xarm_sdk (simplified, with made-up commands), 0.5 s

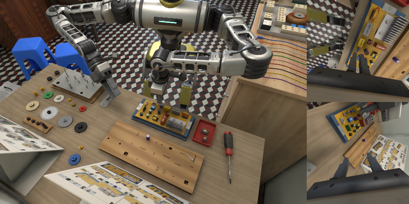R 394 -159 122, 45 61 -65, 29 59 75, 55. L 337 18 68, 0 0 -100, 100 -5 0, 9. Base. Camera 838 124 673, -61 -17 -77, -24 97 -2
right.set_servo_cartesian([393.6, -158.9, 122.4, 131.1, 4.9, 148.0])
right.set_gripper_position(424)
left.set_servo_cartesian([337.2, 18.2, 68.5, -179.9, -0.1, 86.9])
left.set_gripper_position(73)
base.move(0.0, 0.0, 0.0)

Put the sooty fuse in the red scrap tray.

right.set_servo_cartesian([393.6, -158.7, 122.3, 131.1, 4.8, 148.0])
left.set_servo_cartesian([325.4, -9.7, 39.9, -180.0, -0.1, 77.6])
left.set_gripper_position(75)
base.move(0.1, 0.0, 0.0)
